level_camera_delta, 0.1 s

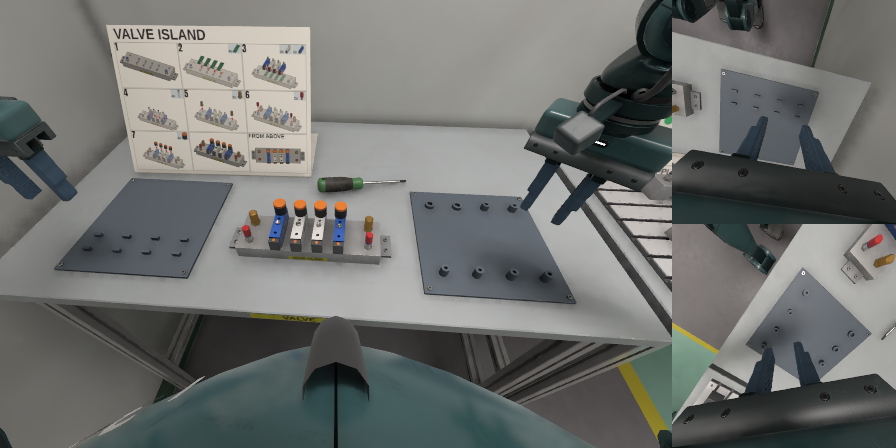R 273 263 267, -1 100 -1, -74 0 68, 28. L -410 269 307, 0 100 1, -100 0 7, 45. Base. Head 0 48. Camera 423, 0 74 67, 100 0 0

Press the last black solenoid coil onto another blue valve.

R524505492500456500500 L500500500 B500500500
